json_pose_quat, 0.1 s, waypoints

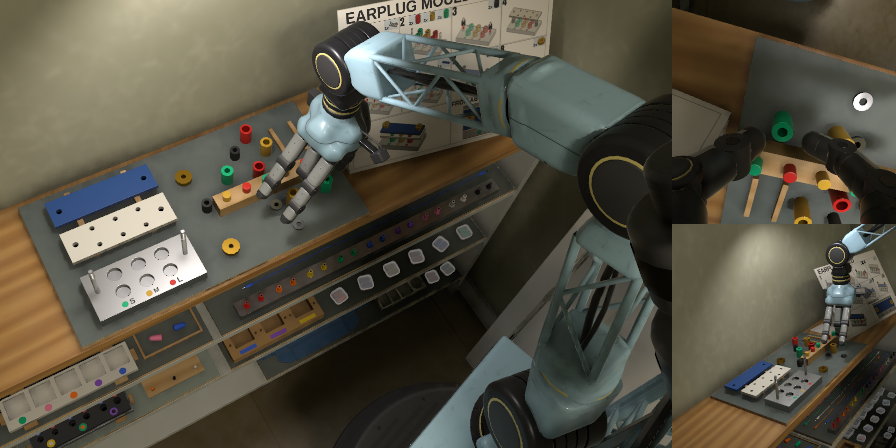R 576 -92 72, 0 0 -100, 8 100 0, 31, tips 0 -28 176, 30 120 161, 0 26 178, -30 120 161. Camera 187 508 1108, 25 -44 -86, -74 -66 12
{"arm": {"position": [0.576, -0.092, 0.072], "rotation": [0.001, -0.042, -0.999, -0.002], "gripper": 0.031, "thumb": [0.000, -0.028, 0.176], "index": [0.030, 0.120, 0.161], "middle": [0.000, 0.026, 0.178], "ring": [-0.030, 0.120, 0.161]}}

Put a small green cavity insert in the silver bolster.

{"arm": {"position": [0.576, -0.092, 0.062], "rotation": [-0.001, -0.045, -0.999, -0.001], "thumb": [0.000, -0.028, 0.175], "index": [0.030, 0.124, 0.157], "ring": [-0.030, 0.124, 0.157]}}
